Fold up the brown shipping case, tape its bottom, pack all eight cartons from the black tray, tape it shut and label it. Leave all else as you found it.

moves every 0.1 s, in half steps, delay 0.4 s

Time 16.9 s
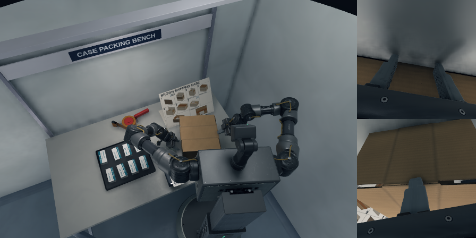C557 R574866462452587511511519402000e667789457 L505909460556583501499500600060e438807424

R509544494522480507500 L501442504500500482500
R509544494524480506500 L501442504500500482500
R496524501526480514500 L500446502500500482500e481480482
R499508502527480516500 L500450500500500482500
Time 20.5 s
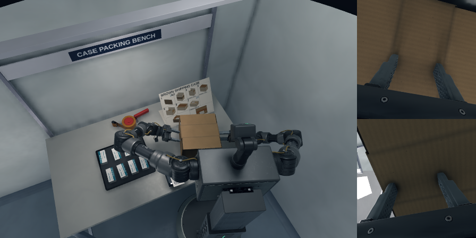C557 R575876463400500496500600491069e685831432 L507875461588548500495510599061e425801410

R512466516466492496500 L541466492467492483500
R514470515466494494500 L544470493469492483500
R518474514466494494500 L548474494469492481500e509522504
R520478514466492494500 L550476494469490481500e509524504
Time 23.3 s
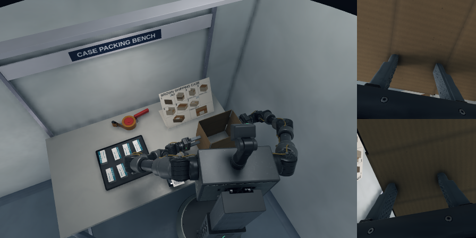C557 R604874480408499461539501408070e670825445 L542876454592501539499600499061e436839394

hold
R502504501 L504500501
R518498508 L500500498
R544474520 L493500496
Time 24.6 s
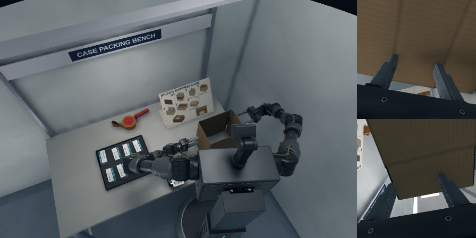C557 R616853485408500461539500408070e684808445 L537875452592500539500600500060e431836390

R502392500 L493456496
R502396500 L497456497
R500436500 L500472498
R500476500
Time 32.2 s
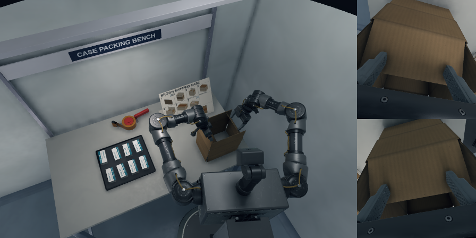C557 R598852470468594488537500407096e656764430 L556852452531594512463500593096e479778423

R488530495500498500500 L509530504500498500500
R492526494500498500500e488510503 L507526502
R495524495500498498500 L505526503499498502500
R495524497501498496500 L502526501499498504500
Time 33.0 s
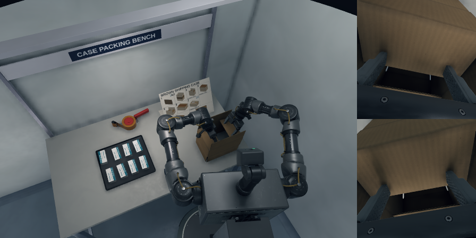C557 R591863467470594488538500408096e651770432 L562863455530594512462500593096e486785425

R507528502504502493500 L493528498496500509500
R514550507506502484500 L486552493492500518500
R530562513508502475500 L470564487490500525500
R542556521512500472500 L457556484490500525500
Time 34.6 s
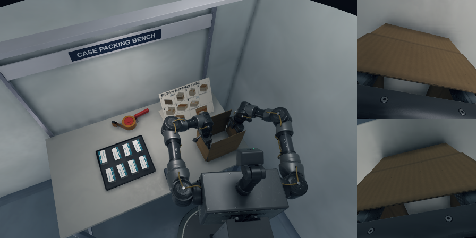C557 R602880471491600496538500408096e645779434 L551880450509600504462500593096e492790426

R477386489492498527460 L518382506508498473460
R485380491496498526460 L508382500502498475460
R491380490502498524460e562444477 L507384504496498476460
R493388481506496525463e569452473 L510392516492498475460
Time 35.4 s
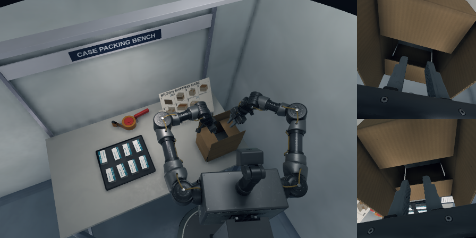C557 R590841465460591491539509408008e662761428 L563841456540591510461508592016e480774423

R496506392506498523500 L507512614492496475500e576508514
R494514399508496523500 L507518603492496477500e593508516
R490546434504496517500 L508546566496496484500e568530510
R487578481 L515576519500498492500
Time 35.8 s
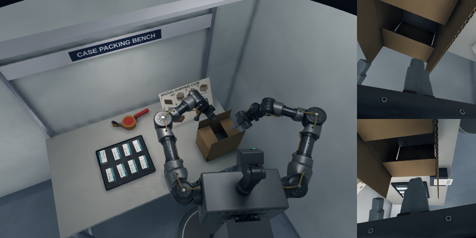C557 R589834446444583496538522410000e683764420 L564834476556583504463521590000e486774424

R483566514499500502500 L513568486
R480528528 L508530475
R483502533 L508502465
R484498535 L514498455
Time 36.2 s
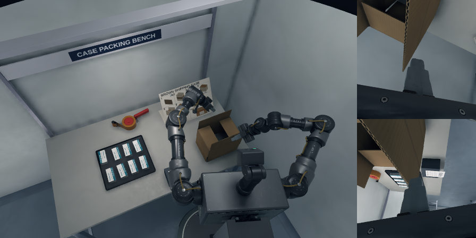C557 R588840432435576498537529412000e692771416 L566840489565576501464529589000e499776427

R485504541 L520504454
R483510549 L524512455
R487510538 L519510467
R491504521
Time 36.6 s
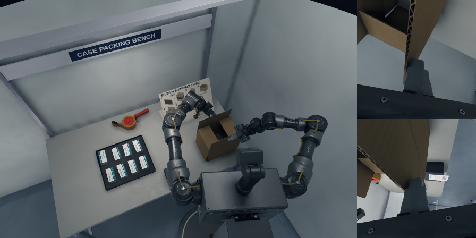C557 R584846438435576497537528411000e687778420 L568846483566575502464529589000e492783426

hold
hold
hold
R491512523 L511516477
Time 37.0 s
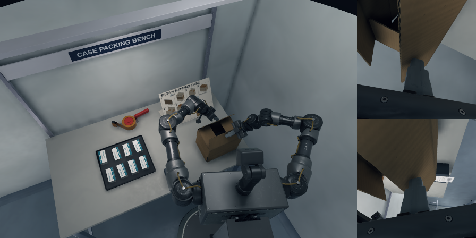C557 R582848445435576496537528411000e683779422 L571848478565576503463528589000e488785425

R483528541 L517532459
R481540548e468520520 L519544450
R484544543e469520516 L516548457
R487544530 L514548466
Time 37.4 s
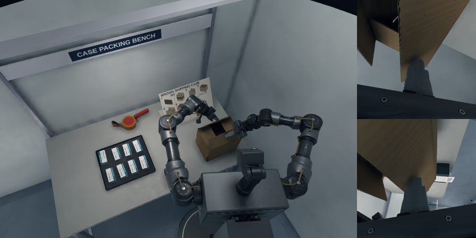C557 R582849446435576497537528411000e682779423 L572848476565576503463528589000e487786425

R493538520 L510544475
R495532512 L504534484
R498526509 L502530489
R499516504 L501520494
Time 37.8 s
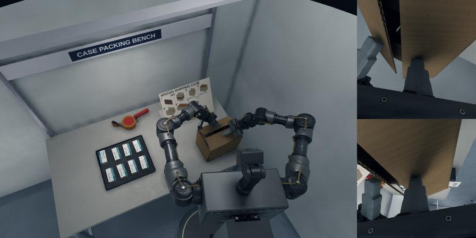C557 R578857453434575497537528411000e675784426 L575857469566575503463528589000e484793424

hold
hold
hold
R506468492 L492470508
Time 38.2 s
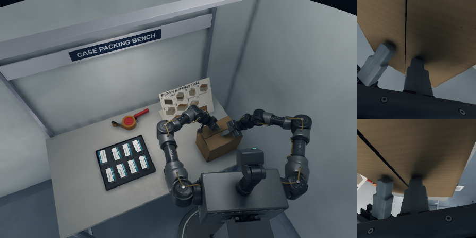C557 R578862455434575497537528411000e674787426 L575861467566575503464528589000e484796423

R514432480 L482432519e495446505
R525412475502500500500 L471410526
R532412478 L467412518
R539412482 L465410517
R537416485e540444472 L465416517
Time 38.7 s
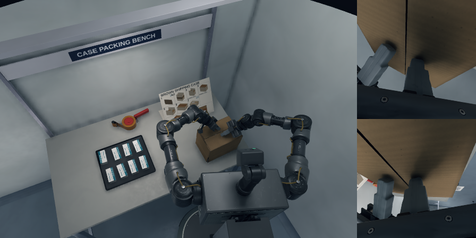C557 R578857454434575498536529411000e677783425 L575857468566575502464529589000e483792424

R524446490 L478450510
L491480504
hold
L500502502
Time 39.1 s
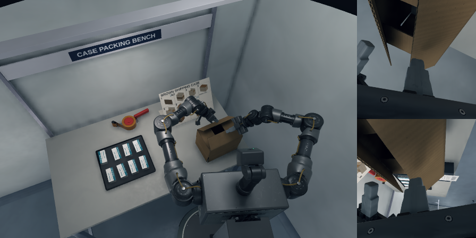C557 R585839450434575499536530412000e686772420 L568839472566575502464529589000e480780423

R500500500
hold
hold
R500498498 L501498498
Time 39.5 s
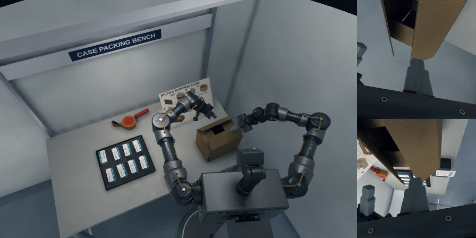C557 R587835449434575498536530412000e687770419 L566834473566575502464529589000e479778423

hold
hold
hold
L500500498
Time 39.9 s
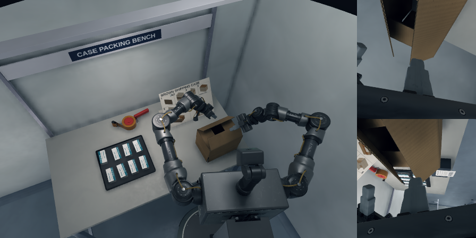C557 R587835449434575498536529412000e687770419 L566834473566575502464529589000e479778423

hold
R500494498 L500496500
R500482500e502482500 L500482500e500478500
R502464500e500464500 L500464500e500460500
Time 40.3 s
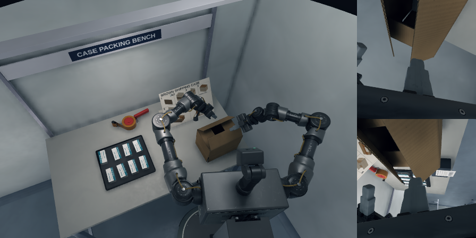C557 R587834449434575498536529412000e687770419 L566834473566575502464529589000e479778423

R501452498e500452500 L500450498e500448500
R499448496e500450500 L500448498e500450500
R500452498e500452500 L500450498e500452500
R500462502e498460500 L500462500e500460500
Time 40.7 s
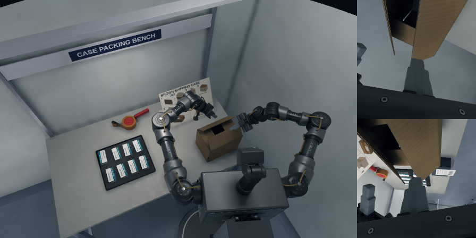C557 R587830449434575498536529412000e687766419 L566830473566575502464529588000e479774423

R500480502e500474500 L500480500
Re498490500
hold
hold
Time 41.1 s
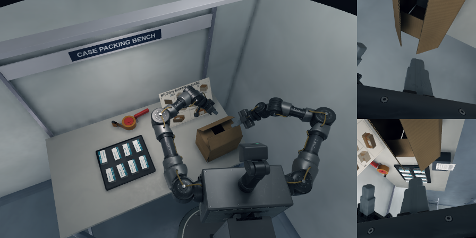C557 R587821448434575498536530412000e687756419 L566820473566575502464529589000e479764423

hold
B499500501
B497500508
B493500519
L498498499 B489500531
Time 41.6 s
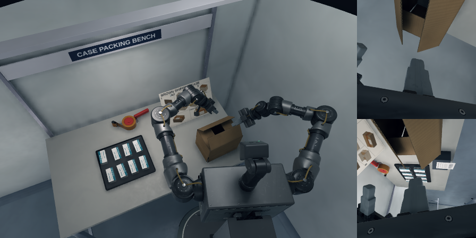C557 R587820449434575498536529412000e687755419 L566820473566575502464529589000e479763423

R493498496 L493498498 B485499541
L493496496 B481499551
B477499559
L499498496 B474499566
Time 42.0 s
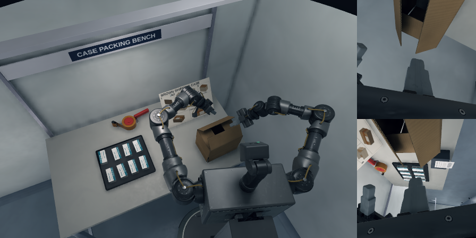C557 R581820447434575494541529414000e682755422 L559820470565575505459529586000e474763415

R501498498 B473498573
B472498576
L498500499 B470498577
B470498577
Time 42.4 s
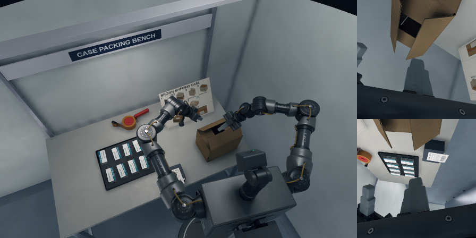C557 R559820436436575483555529422000e663755430 L533820455564575517445529578000e460763387

R501498498 B472498574
B473498570
B475498565
B478498558
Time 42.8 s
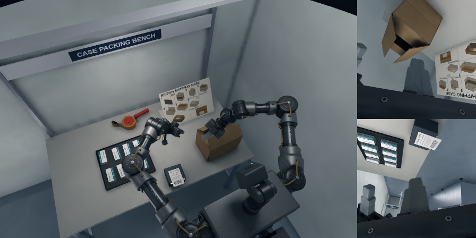C557 R534820417442575469572529437000e636755435 L503820429558575531428529563000e449763346

B481499550
R502500501 L500500502 B485499539
L503500503 B489499529
L503500505 B493499518
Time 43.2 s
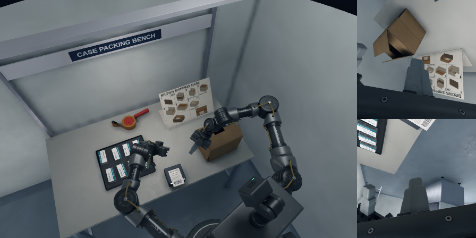C557 R518820399449575459582529451000e618755435 L486820405551575541418529549000e447763317

hold
R501502506 L501500506 B504500503
B512500506
B520500512
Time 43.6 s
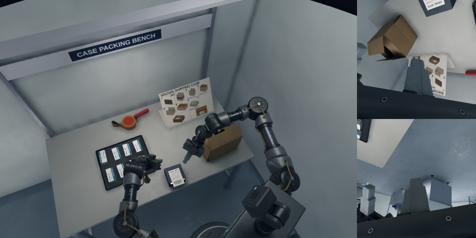C557 R510820386454575454587530461000e604755433 L478820389547575547413529540000e449763294

R494502501 B528500517
B535500521
R494502499 L494504499 B541501524
B547501528
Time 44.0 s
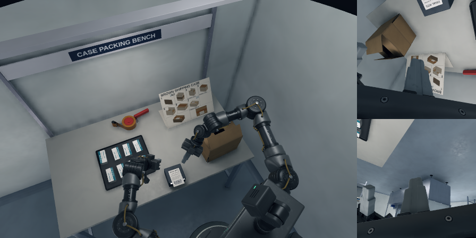C557 R506820388454575453588530462000e598755436 L474819390545575548412529538000e446763294

B553501529
B557501530
B561502534
B563502536
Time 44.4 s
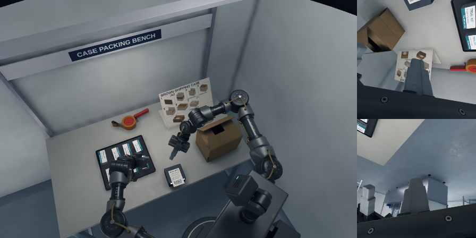C557 R486820393458575450590530469000e574755448 L453820393542575550410529532000e432763296

B565502535
B567502536
B566503536
B565503535
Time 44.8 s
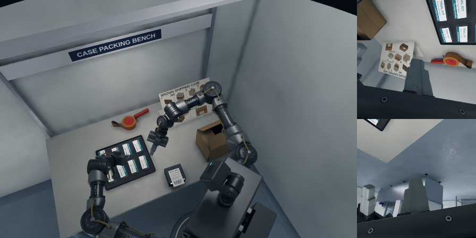C557 R455820400463575446593529477000e538755463 L423820397537575554407529523000e412763298

B563502532
B561502530
B558502530
B552502527
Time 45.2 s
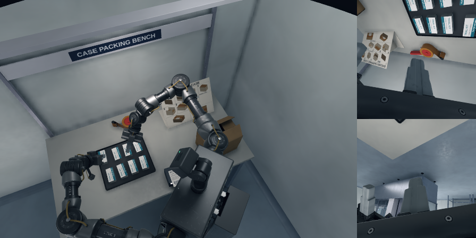C557 R425820403468575442595529487000e506755473 L393820397532575558405529514000e394763297

B547502524
B541501521
B534501516
R506496501 L506496501 B527501514
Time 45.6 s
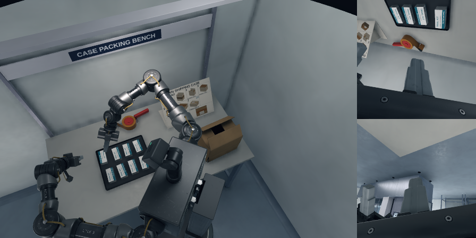C557 R390820404475575439596529497000e459755482 L359820395526575561405529504000e369763295

B520501510
B512501505
R504498499
hold
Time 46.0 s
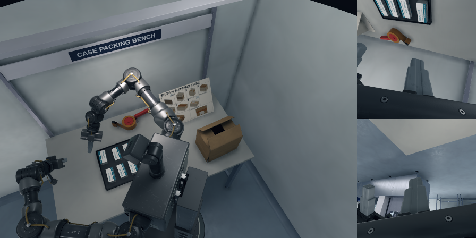C557 R372820403478575438596529502000e436755485 L341820391522575562404530498000e357763292

hold
hold
hold
R499504504502498501540 B500500500
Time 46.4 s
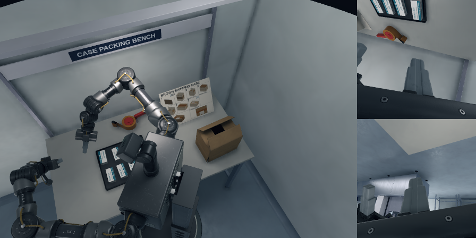C557 R368820403479575438596529503000e432755485 L338820391522575562404530498000e354763292

R511518528508488506540
R522530556514478515540
R527538569517472519540
R525540570519470518540
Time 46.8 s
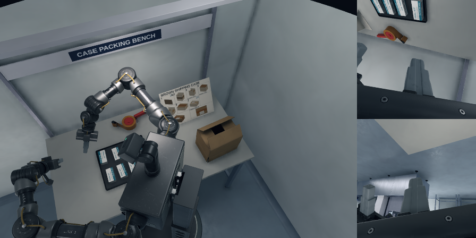C557 R369820403479576438595530504000e432755485 L338820391521575562404529497000e355763292

R521542567519470518500
R520540563519472518500e527498516
R522538565519472518500e529496516
R526538572519470518500e531498517
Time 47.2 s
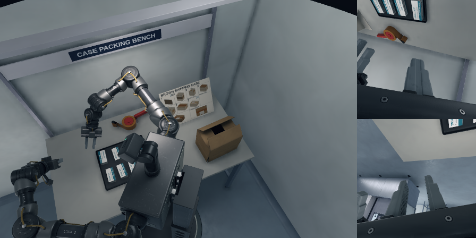C557 R374827416480580443589539524044e438756489 L339820391521575562404529497000e355763292

R528542582518468516500
R530548587518468514500
R529548586518468514500
R528544580518468514500
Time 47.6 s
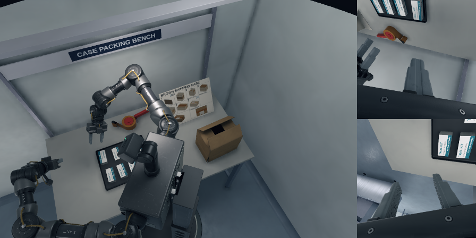C557 R378836429481584450576545547055e444756493 L339820391521575562404529497000e355763292

R527538578520468514500
R529536575520468514500
R528536573517468512500
R528540573517468512500
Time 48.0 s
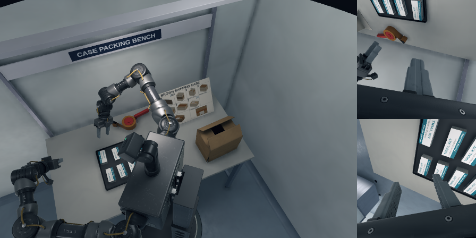C557 R384845447483588456557545569055e451758496 L339820391521575562404529497000e355763292

R524540574519466510500e518522508
R522540573518466508500e514526507
R522542575516466508500e514522507
R525544576517466510500e518522508
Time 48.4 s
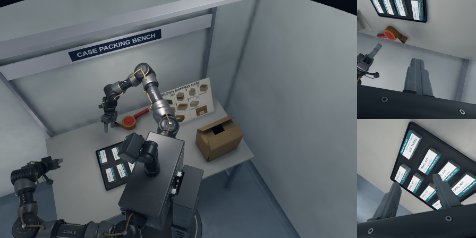C557 R389852461483591463538541583055e455759498 L339820391521575562404529497000e355763292

R530550581519466510500e520528507
R529550586518466508500e512524505
R531548583516466506500e509524504
R528542573516466504500e507526502
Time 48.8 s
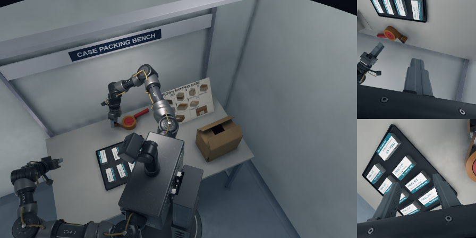C557 R394861477485594470513532594055e458763500 L339820391521575562404529497000e355763292

R527538568517464504500e502520501
R524534566517464504500e500516500
R522532567517464504500e500520500
R523536569516464504500e500522498
